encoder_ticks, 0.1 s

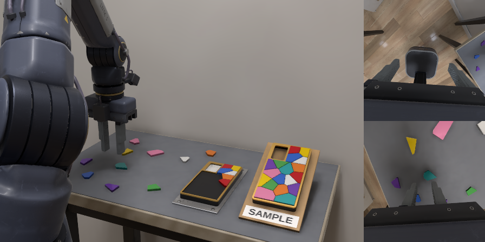R joints -12 38 -48 104 15 39 10, 420 -374 53, 0 0 -100, -74 -68 0, 32. L joints -39 35 -5 82 -14 75 39, 446 -7 251, 0 0 -100, 0 -100 0, 110. Torso joints 505. Base. Camera -484 -191 437, 88 -35 -33, -37 -93 0
1911,2479,1501,3237,2216,2493,2159,32,1609,2443,1990,2986,1887,2900,2495,110,505,0,0,2048

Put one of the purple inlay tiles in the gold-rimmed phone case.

1878,2543,1529,3194,2242,2497,2220,32,1609,2443,1990,2986,1887,2900,2494,110,505,0,0,2048
